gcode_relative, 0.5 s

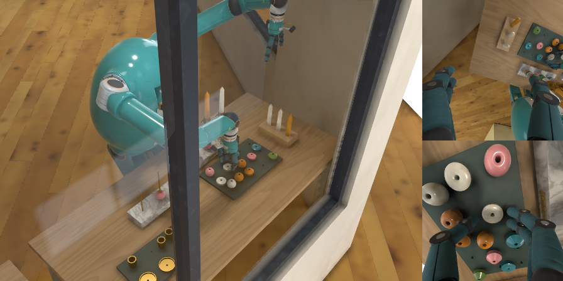R 424 -30 47, 0 0 -100, -85 53 0, 49, tips 0 -34 146, 12 33 147, -12 32 147. L 445 367 394, 0 0 -100, 0 -100 0, 126, tips 0 75 145, 12 -74 147, -12 -74 147. Base. Camera 963 -1331 1432, -32 67 -67, 90 44 1

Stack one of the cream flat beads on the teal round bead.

T1 G91 G1 X0.8 Y-0.6 Z-16.1 A0.0 B0.0 C0.0 S49.1
